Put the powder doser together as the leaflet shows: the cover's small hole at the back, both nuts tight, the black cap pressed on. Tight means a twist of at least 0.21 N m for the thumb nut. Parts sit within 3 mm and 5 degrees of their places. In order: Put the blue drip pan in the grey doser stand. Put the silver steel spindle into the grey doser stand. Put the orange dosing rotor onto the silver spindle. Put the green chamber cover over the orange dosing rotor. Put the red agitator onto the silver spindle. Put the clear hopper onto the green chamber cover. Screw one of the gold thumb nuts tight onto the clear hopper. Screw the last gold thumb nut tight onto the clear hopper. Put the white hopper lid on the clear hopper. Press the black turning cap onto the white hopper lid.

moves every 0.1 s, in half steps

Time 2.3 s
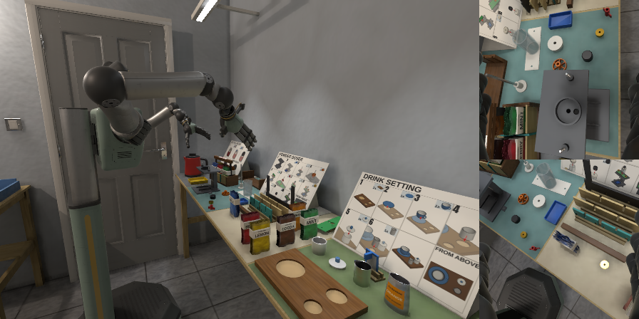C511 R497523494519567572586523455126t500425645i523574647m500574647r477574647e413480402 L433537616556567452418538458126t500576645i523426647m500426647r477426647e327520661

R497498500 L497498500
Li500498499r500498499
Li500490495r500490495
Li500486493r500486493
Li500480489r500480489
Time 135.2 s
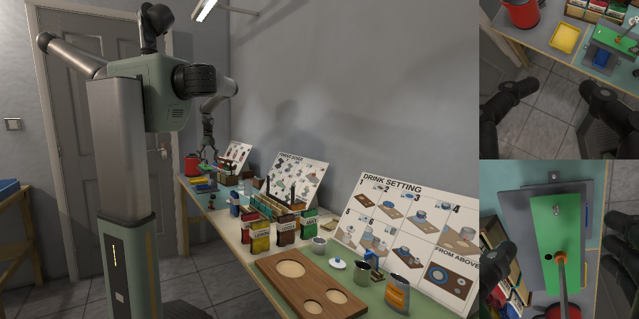C511 R447563610495600502409496458079t500451645i523547646m500547647r477548647e488462549 L362492620545577546573499431036t500528645i523398629m500474647r477400632e289418523

R552408439505542504500e602442457
R566424434508558507500e618462441
R573434431509566508500e613476431
R577440429508570511500e605466420
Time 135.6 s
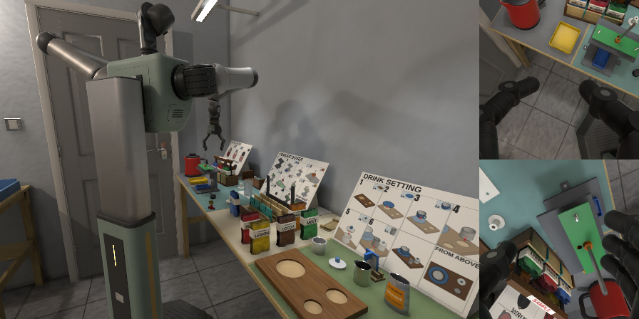C511 R460545597493599510400494497079t500451645i523547646m500547647r477548647e513453536 L362492620545577546573499431036t500528645i523398629m500474647r477400632e289419523

R574444428507570512500e595464413
R574444428506570515500
R574444428507570517500
R573448431506570518500
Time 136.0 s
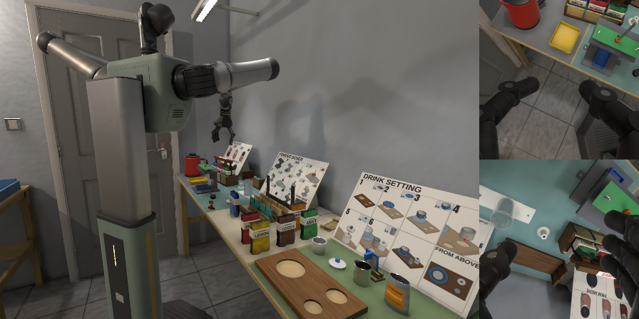C511 R476533582490597521413481547079t500451645i523547646m500547647r477548647e534448515 L362492620545577546573499431036t500528645i523398629m500474647r477400632e289419523

R575448433506570518500
R575450430505568521500e557500378
R574452428505566524500e547504371
R572450429505566526500e537510365
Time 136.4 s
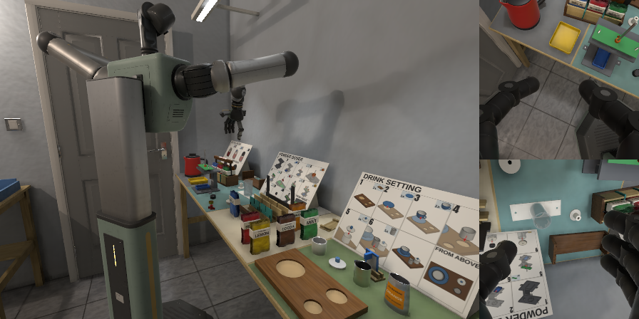C511 R493522568488594531452467581079t500451645i523547646m500547647r477548647e547448487 L362492620545577546573499431036t500528645i523398629m500474647r477400632e289419523

R572452429505568526500
R573452431504566529500
R573456431503564530500
R573456431503564530500
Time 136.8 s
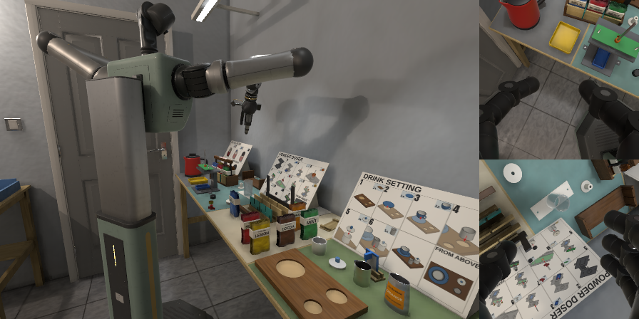C511 R507513555486591540498460591079t500451645i523547646m500547647r477548647e551454457 L362492620545577546573500431036t500528645i523398629m500474647r477400632e289419523

R572456432502564533500
R572458432503562535500
R572458432503560538500
R572460432501560539500
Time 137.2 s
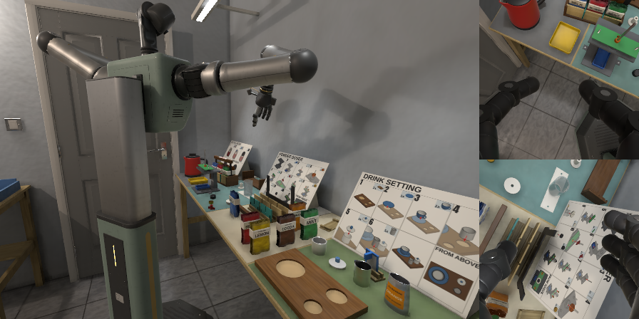C511 R526502538484585550556466576079t500451645i523547646m500547647r477548647e545462432 L362492620544577546573500431036t500528645i523398629m500474647r477400632e289418524

R572460432501560539500
R572462432502558540500
R570468436502554540500
R557476446501546534500
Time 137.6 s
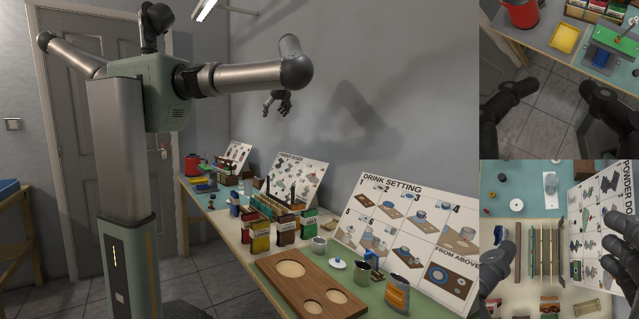C511 R540495526483580558587485546079t500451645i523547646m500547647r477548647e538469417 L362492620544577546573500431036t500528645i523398629m500474647r477400632e289418524

R539484462499532526500e481504474
R520492480500516513500e489496486
R504498495500504503500
hold
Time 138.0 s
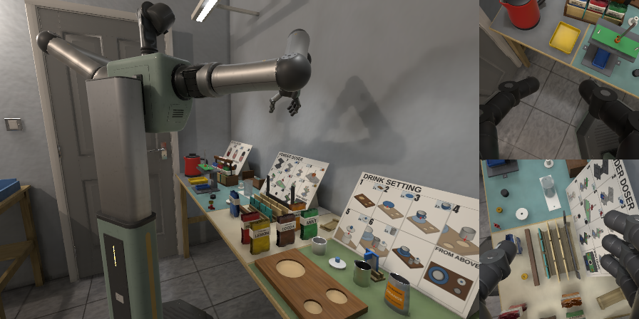C511 R548492519482577562596500528079t500451645i523547646m500547647r477548647e535470414 L362492620544577547573500431036t500528645i523398629m500474647r477400632e289418524

hold
hold
hold
hold
R496498498
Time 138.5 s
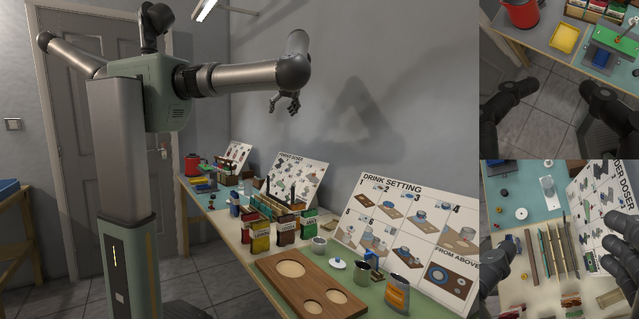C511 R548492519482577562596500528079t500451645i523547646m500547647r477548647e535470414 L362492620544577546573500431036t500528645i523398629m500474647r477400632e289418524

hold
hold
hold
B500499497
B498496488
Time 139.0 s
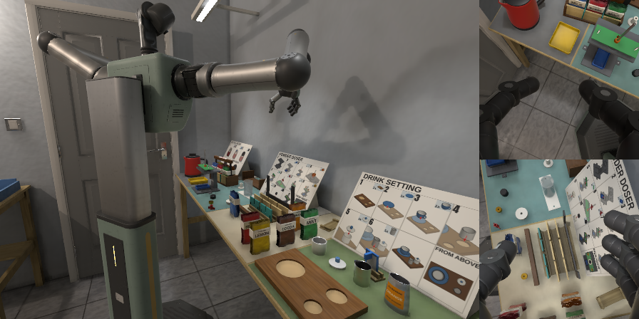C511 R548492518483577562596500527079t500451645i523547646m500547647r477548647e535470413 L363492620545577546572500431036t500528645i523398629m500474647r477400632e289418524

B495492475
B493487462
B491483451
R504500492 B488480441
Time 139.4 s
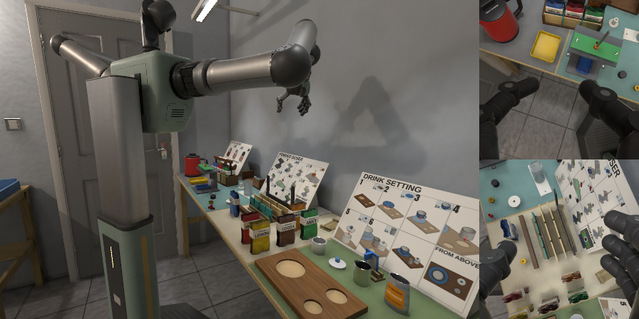C511 R555492494491577563599500515079t500451645i523547646m500547647r477548647e530470395 L385492618550577540563499422036t500528645i523398629m500474647r477400632e298419531

B486478433
B486477429
B486476426
B485476426
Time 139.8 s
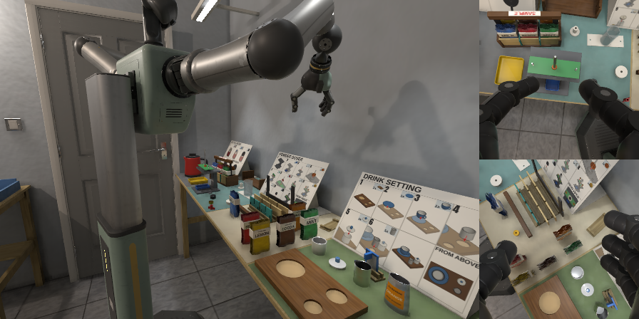C511 R561492450505577564600500493079t500451645i523547646m500547647r477548647e515470359 L422492608558577528544500410036t500528645i523398629m500474647r477400632e317418542

B486477428
B487478432
B488480439
B490483448
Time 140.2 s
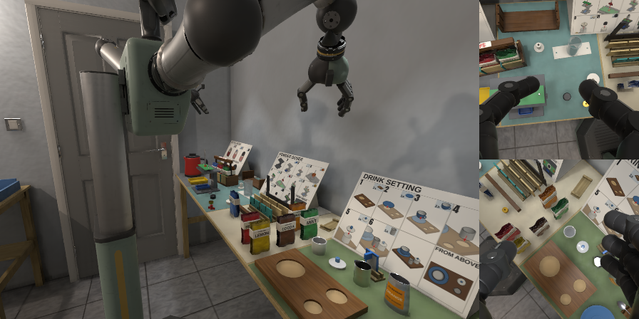C511 R557492410517577562596500474079t500451645i523547646m500547647r477548647e493470329 L452492592562577516526500403036t500528645i523398629m500474647r477400632e338418549

B492487459
B495491472
B497495485
hold
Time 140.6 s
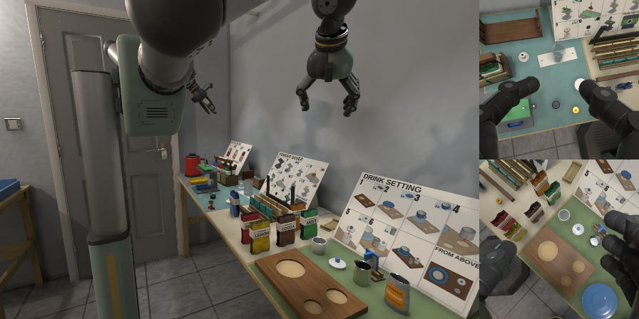C511 R554492395522577561594500467079t500451645i523547646m500547647r477548647e482470318 L462492585563577512519500402036t500528645i523398629m500474647r477400632e347418551

hold
hold
hold
hold
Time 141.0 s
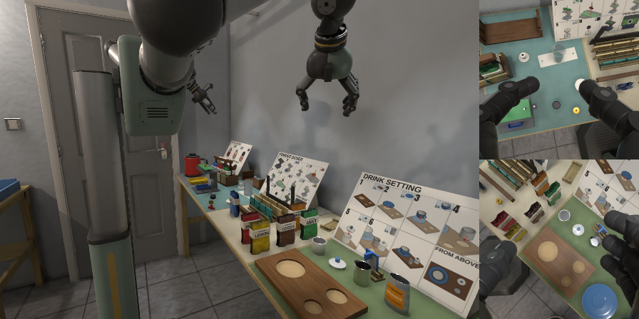C511 R554492396522577560594500467079t500451645i523547646m500547647r477548647e482470318 L462492586563577512519500402036t500528645i523398629m500474647r477400632e347418551

hold
hold
L497500500499498498500
L498502501497496500500
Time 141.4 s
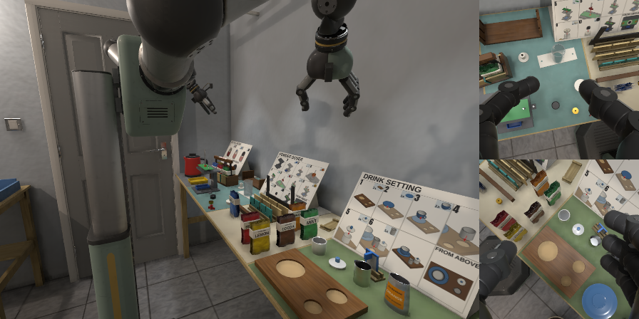C511 R554492396521577560594500467079t500451645i523547646m500547647r477548647e482470318 L462492586563576512520499402036t500528645i523398629m500474647r477400632e347419550

L498504501494494499500
L498506501492490499500
L499508498488488497500
L499510498486486498500
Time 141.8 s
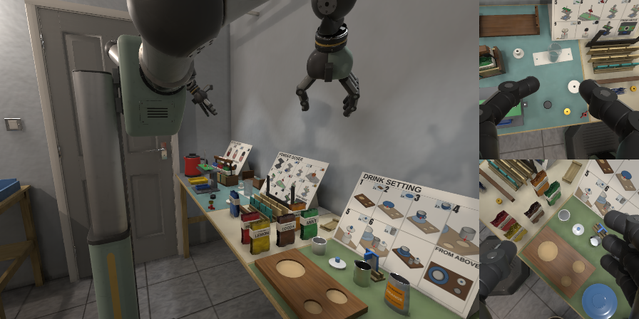C511 R554492396521577560594500467079t500451645i523547646m500547647r477548647e482470318 L463494586563577511527491404036t500528645i523398629m500474647r477400632e347419552

L500510500483482497500
L500512500480478497500
L502516499478476497500
L500518497475474496500e508504511
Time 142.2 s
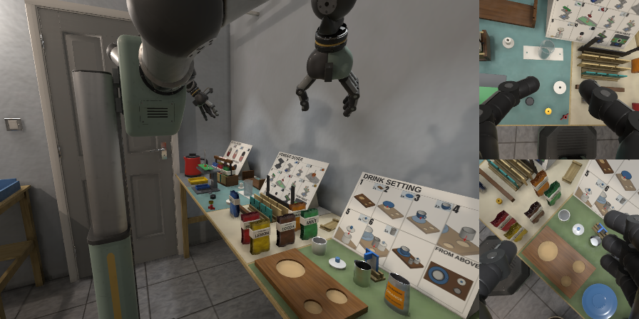C511 R554492396521577560594500467079t500451645i523547646m500547647r477548647e482470318 L463496586563577510540478411036t500528645i523398629m500474647r477400632e348421554

L502520499473472497500
L502520499473470497500
L502522496470466497500
L501524494468464497500
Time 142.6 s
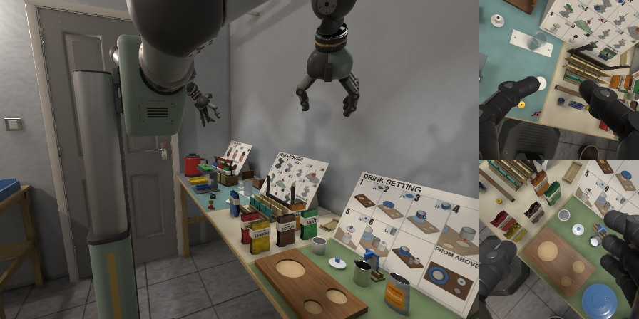C511 R554492396521577560594500467079t500451645i523547646m500547647r477548647e482470318 L464502585563577508561457433036t500528645i523398629m500474647r477400632e349423558

L502528496465462496500e507510517
L502528496462460496500
L502530493460458497500
L502530493460456500500
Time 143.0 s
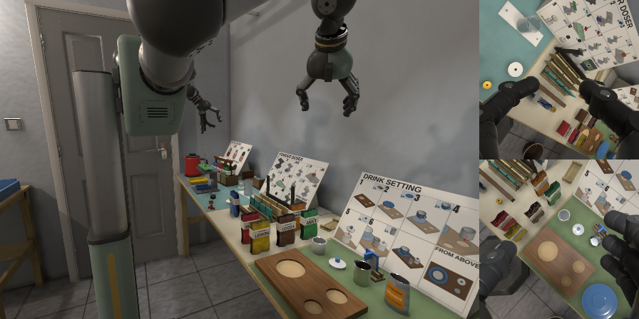C511 R554492396521577560594500467079t500451645i523547646m500547647r477548647e482470318 L465509584563578504575441469036t500528645i523398629m500474647r477400632e350426562

L501532492458452501500
L503534490457452499500e511514519
L502536489456450498500e513514518
L500536487454448499500
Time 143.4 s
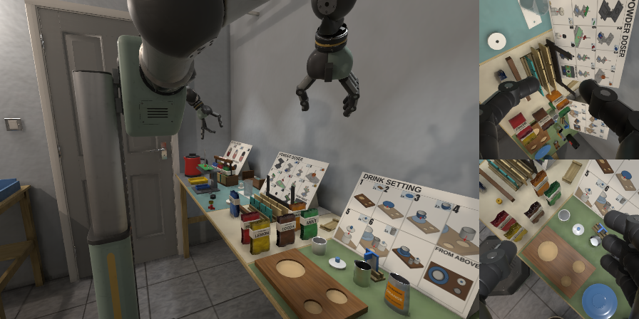C511 R554492396521577560594500467079t500451645i523547646m500547647r477548647e482470318 L467516582562578501577439519036t500528645i523398629m500474647r477400632e353430566

L500538487454448502500
L500538487452446503500
L499538486452444503500
L500540483452444503500
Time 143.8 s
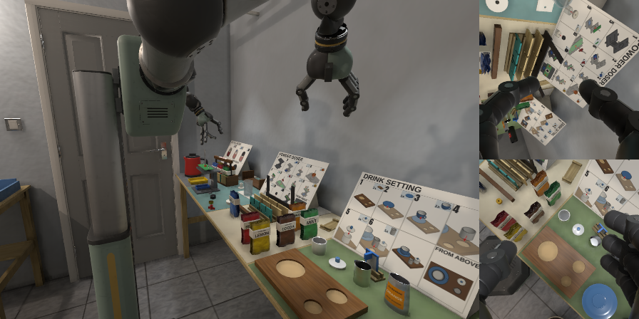C511 R554492396522577560594500467079t500451645i523547646m500547647r477548647e482470318 L467525579561579498560456567036t500528645i523398629m500474647r477400632e355435571

L499540481452444506500
L499540481452442506500
L497542480452442506500
L497540480452442506500
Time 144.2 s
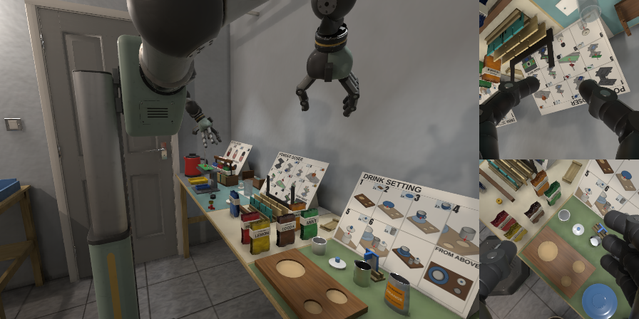C511 R554492396521577560594500467079t500451645i523547646m500547647r477548647e482470318 L467535575559581494524489597036t500528645i523398629m500474647r477400632e357440575

L496540478452440508500
L498540477453442510500
L497542475453442510500
L494540475453440510500
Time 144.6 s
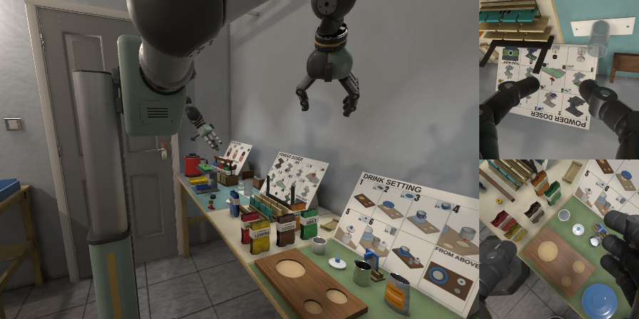C511 R554492396522577560594500467079t500451645i523547646m500547647r477548647e482470318 L467544569556582491479525594036t500528645i523398629m500474647r477400632e360446579

L493538473454440512500
L494536472457444512500
L493538470457444512500
L493536473458444511500
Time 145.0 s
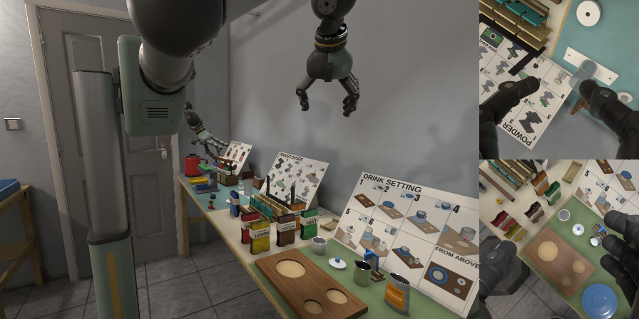C511 R554492396522577560594500467079t500451645i523547646m500547647r477548647e482470318 L466552563554583487440549564036t500528645i523398629m500474647r477400632e363452582

L493534473460446512500
L491534472461446514500
L491532472463448515500
L491530472465450513500
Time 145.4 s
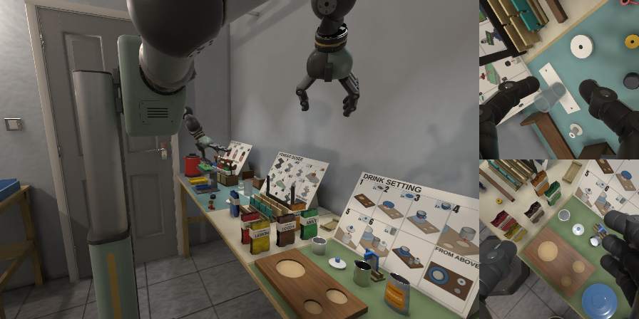C511 R554492396522577560594500467079t500451645i523547646m500547647r477548647e482470318 L465560557551584484418554519036t500528645i523398629m500474647r477400632e365457584

L491528472465452513500
L490528473468452514500
L490526473471454514500
L491524474472458513500
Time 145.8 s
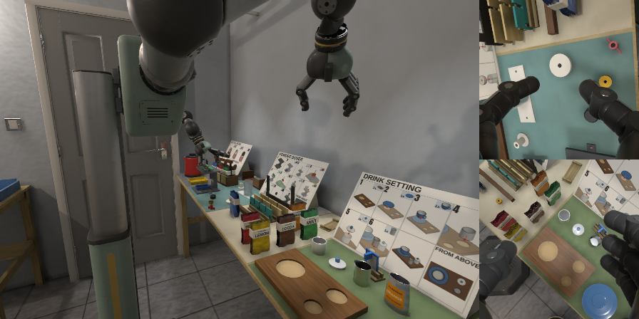C511 R554492396522577560594500467079t500451645i523547646m500547647r477548647e482470318 L463565552549585481413546481036t500528645i523398629m500474647r477400632e368462586

L491522474472462513500
L489520476474462512500
L491518477477464512500
L492518479478468511500
